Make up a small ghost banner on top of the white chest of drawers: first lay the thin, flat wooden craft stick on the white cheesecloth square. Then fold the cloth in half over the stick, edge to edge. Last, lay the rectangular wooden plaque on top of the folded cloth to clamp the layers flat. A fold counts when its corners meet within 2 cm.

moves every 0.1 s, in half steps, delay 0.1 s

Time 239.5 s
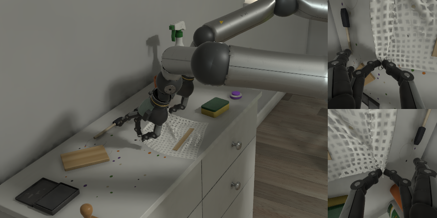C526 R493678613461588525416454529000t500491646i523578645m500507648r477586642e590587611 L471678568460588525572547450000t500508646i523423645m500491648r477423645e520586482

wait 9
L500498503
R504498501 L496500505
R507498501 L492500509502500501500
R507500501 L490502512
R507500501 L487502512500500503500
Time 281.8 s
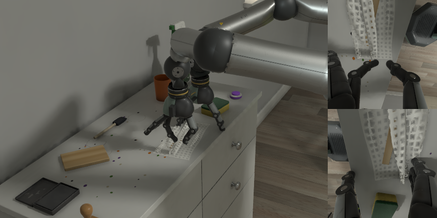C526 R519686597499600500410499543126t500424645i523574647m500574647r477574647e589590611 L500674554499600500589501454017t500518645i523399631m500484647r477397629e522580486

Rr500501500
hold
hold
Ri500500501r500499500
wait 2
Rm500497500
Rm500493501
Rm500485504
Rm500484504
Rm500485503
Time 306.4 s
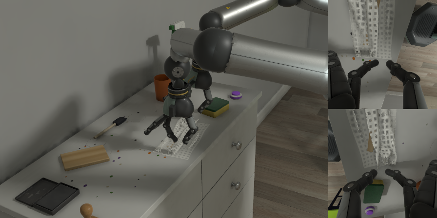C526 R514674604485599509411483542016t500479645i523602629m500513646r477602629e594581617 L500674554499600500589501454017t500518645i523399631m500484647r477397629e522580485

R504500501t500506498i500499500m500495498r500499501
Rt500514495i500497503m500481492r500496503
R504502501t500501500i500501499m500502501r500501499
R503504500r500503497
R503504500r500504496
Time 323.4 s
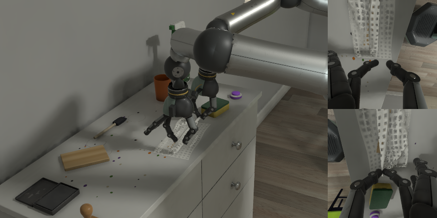C526 R520680601485599509411483542000t500491646i523577645m500507648r477577645e595583621 L500674554499600500589501454017t500518645i523399631m500484647r477397629e522580485

hold
hold
hold
hold
hold
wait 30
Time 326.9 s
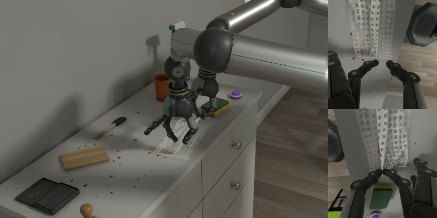C526 R520680601485599509411483542000t500491646i523577645m500507648r477577645e595583621 L500674554499600500589501454017t500518645i523399631m500484647r477397629e522580485

hold
hold
R504496498502500501500
R507490498
R512484495502500504500
R515478494503500505500
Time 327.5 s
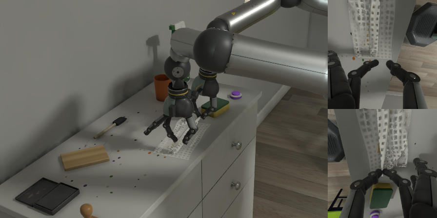C526 R520678601485598510411482542000t500491646i523577645m500507648r477577645e596582622 L500674554499600500589501454017t500518645i523399631m500484647r477397629e522580485

R515474494505500507500
R515470494505500507500
R511472493503500505500
R508474494503500505500
R505480497503500505500
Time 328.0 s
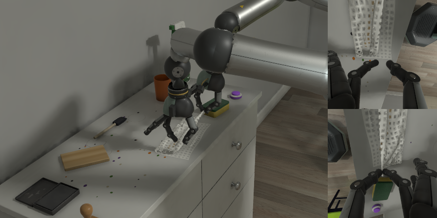C526 R523672599479597513412475541000t500491646i523577645m500507648r477577645e599577624 L500674554499600500589501454017t500518645i523399631m500484647r477397629e522580485

R506486500
hold
hold
hold
R503498500
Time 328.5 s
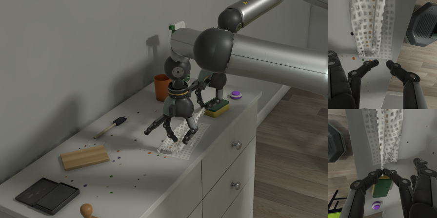C526 R523669599477596514413473541000t500491646i523577645m500507648r477577645e600576624 L500674554499600500589501454017t500518645i523399631m500484647r477397629e522580486

hold
hold
hold
hold
hold
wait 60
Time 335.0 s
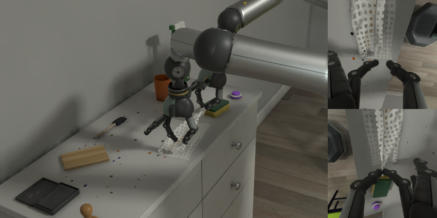C526 R523669599477596514413473541000t500491646i523577645m500507648r477577645e600576624 L500674554499600500589501454017t500518645i523399631m500484647r477397629e522580485

hold
hold
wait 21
R503500500 L499502504502500501500
R503504500 L497504510503502503500
R503510500 L490508518503504505500
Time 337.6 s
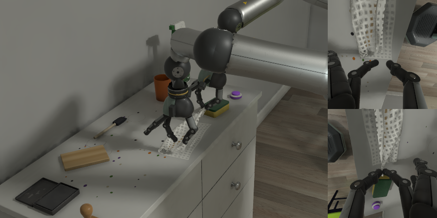C526 R523670599477596514413473541000t500491646i523577645m500507648r477577645e600577624 L500675554499600501589502454017t500518645i523399631m500484647r477397629e522581486

R503512500 L486512522505506510500
R504514501 L489516519505506510500
R506514500 L491520516504504508500
R504514498 L496520507502502504500
R503512500 L500520503
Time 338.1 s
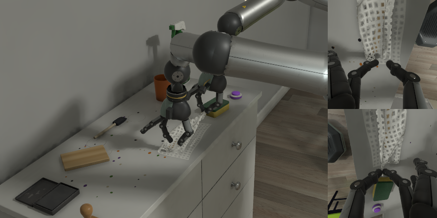C526 R524674599477596514413473541000t500491646i523577645m500507648r477577645e599579625 L496680559492600505586509450017t500518645i523399631m500484647r477397629e521584488

R503510500 L502518501
R503508500 L503516500
R503506500 L503512500
R503504500 L503508500e501502508
L503504500
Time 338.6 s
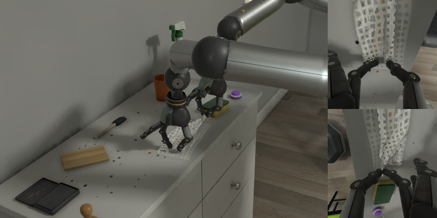C526 R524677599477596514413473541000t500491646i523577645m500507648r477577645e599581625 L496684559492600505586509450017t500518645i523399631m500484647r477397629e521586489

R504500501 L503502500
hold
hold
hold
hold
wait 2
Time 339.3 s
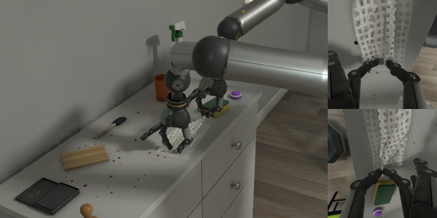C526 R524677599477596514413473541000t500491646i523577645m500507648r477577645e599581625 L496685559492600505586509450017t500518645i523399631m500484647r477397629e521586489

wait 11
Lt500500501
hold
hold
hold
hold
hold
Lt500500499
hold
hold
hold
hold
hold
hold
Lt500501501
hold
hold
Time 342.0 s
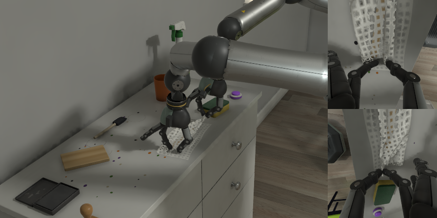C526 R524677599477596514413473541000t500491646i523577645m500507648r477577645e599581625 L496685560492600505586509450016t500517645i523399631m500484647r477397629e521586489

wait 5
Lt500501500
Lt500500501i500498498m500501500
L503500500t500496500m500504500
L506502500t500495500m500505500
L507502498t500494500i500498498m500505500
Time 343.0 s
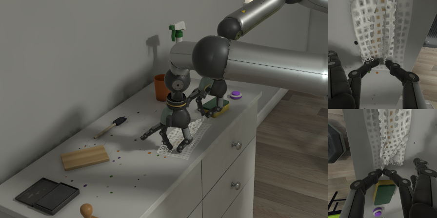C526 R524677599477596514413473541000t500491646i523577645m500507648r477577645e599581625 L496685559492600505586509450010t500514645i523399631m500487647r477397629e521586489

L505502497t500495500m500505500
L504502498t500495500m500505500
L504502498t500496500m500505500
L505502497t500496501m500506500
L505502497t500496500m500506499
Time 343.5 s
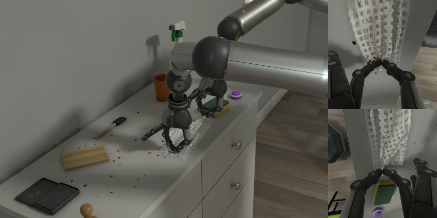C526 R524677599477596514413473541000t500491646i523577645m500507648r477577645e599581625 L497685559492600505586509450000t500508645i523400631m500491648r477397629e521586488

Lt500495500m500503499
L504502498t500498499m500506497
Lt500495498i500499499m500512495r500503502
Lt500493496i500503502m500517492r500506505
Lt500492496i500506505r500506505
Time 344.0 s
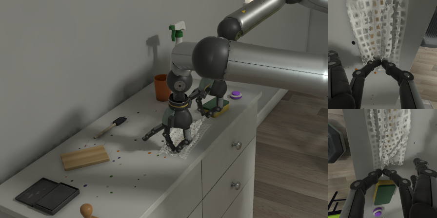C526 R524677599477596514413473541000t500491646i523577645m500507648r477577645e599581625 L497685559492600505586509450000t500506645i523402633m500491648r477400631e521586488

Li500506505m500517493r500506505
Li500505503r500506505
Li500504503r500507505
Li500503502r500507504
Li500505503r500507504
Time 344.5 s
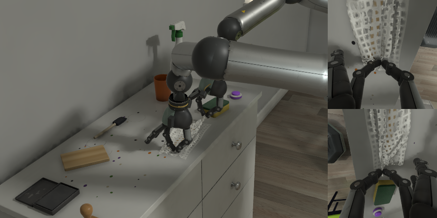C526 R524677599477596514413473541000t500491646i523577645m500507648r477577645e599581625 L497685559492600505586509450000t500507645i523410639m500491648r477410639e521586488

Li500502501r500507504
Li500502501r500507504
Li500503502r500507504
Li500504502r500506503
hold
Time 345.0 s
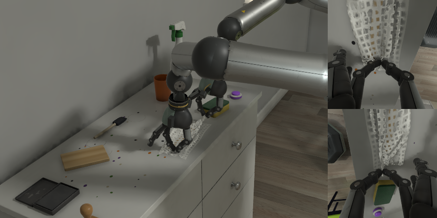C526 R524677599477596514413473541000t500491646i523577645m500507648r477577645e599581625 L497685559492600505586509450000t500507645i523415642m500491648r477420644e521586488

L504500498
L504496498i500502501
L504490495i500503501
L505482494
L506478492i500503501
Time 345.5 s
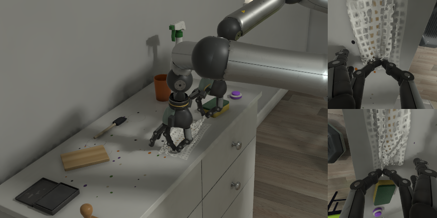C526 R524677599477596514413473541000t500491646i523577645m500507648r477577645e599581625 L498684558492600505586509450000t500507645i523420644m500491648r477422645e521585487

L509480489i500503501
L510484488
L509486489
L508488491
L507492495
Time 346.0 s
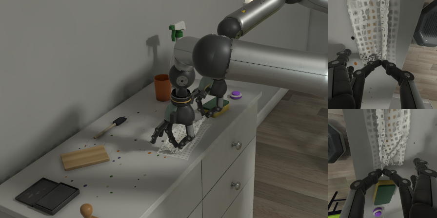C526 R524677599477596514413473541000t500491646i523577645m500507648r477577645e599581625 L499680555492600505586509450000t500507645i523422645m500491648r477422645e521583483

L505494497
hold
hold
hold
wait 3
L503500500
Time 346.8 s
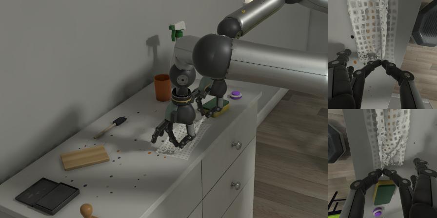C526 R524677599477596514413473541000t500491646i523577645m500507648r477577645e599581625 L500679555492600505586509450000t500507645i523422645m500491648r477422645e521582483

hold
hold
hold
hold
hold
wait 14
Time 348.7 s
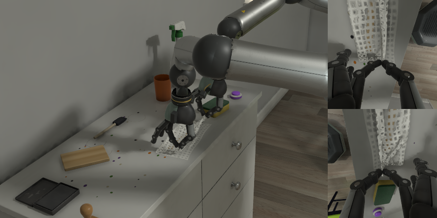C526 R524677599477596514413473541000t500491646i523577645m500507648r477577645e599581625 L500679555492600505586509450000t500507645i523422645m500491648r477422645e521583483

hold
hold
hold
hold
hold
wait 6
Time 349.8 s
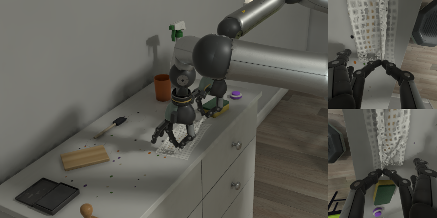C526 R524677599477596514413473541000t500491646i523577645m500507648r477577645e599581625 L500679555492600505586509450000t500507645i523422645m500491648r477422645e521583483

hold
hold
hold
hold
hold
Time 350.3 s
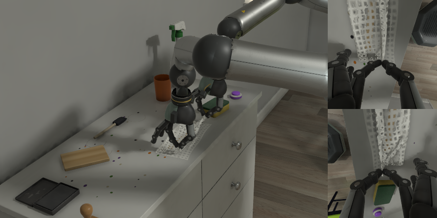C526 R524677599477596514413473541000t500491646i523577645m500507648r477577645e599581625 L500679555492600505586509450000t500507645i523422645m500491648r477422645e521583483

hold
hold
hold
hold
hold
hold
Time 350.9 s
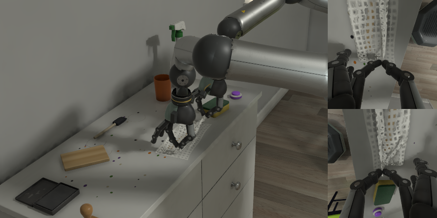C526 R524677599477596514413473541000t500491646i523577645m500507648r477577645e599581625 L500679555492600505586509450000t500507645i523422645m500491648r477422645e521583483

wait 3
R503500500 L504498498
L505498497502498501500
R506502500 L508498494502496504500
R507504501 L512498489503496505500
R507506501 L514498486505496507500
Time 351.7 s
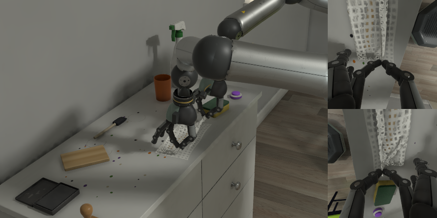C526 R524678599477596514413473541000t500491646i523577645m500507648r477577645e599581625 L501679553490599506587512452000t500507645i523422645m500491648r477422645e521583480

R507508498 L514498486505494507500
R507508498 L514502486505494507500
R507508501e498500499 L513504488505494507500
R507508501 L513506488506494505500
R506506500498500499500 L515506489505494504500
